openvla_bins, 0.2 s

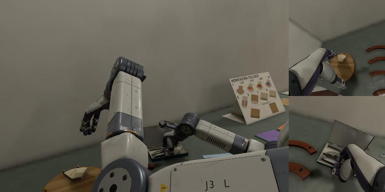R 94 267 978, -26 95 19, -19 -25 95, 0, tips 18 35 106, 19 55 108, 7 44 69, -10 41 61, -21 40 55. L -120 115 667, 4 96 26, 87 9 -48, 96, tips 15 12 123, 21 -106 124, 4 -106 125, -13 -107 122, -28 -104 102. Base. Camera 1296, -4 -96 -26

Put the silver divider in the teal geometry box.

128 131 129 128 128 128 0 128 128 128 128 128 128 128 128 128 128 128 128 128 128 128 128 128 128 128 128 128 255 128 128 128 128 128 128 128 128 128 128 128 128 128 128 128 128 128 128
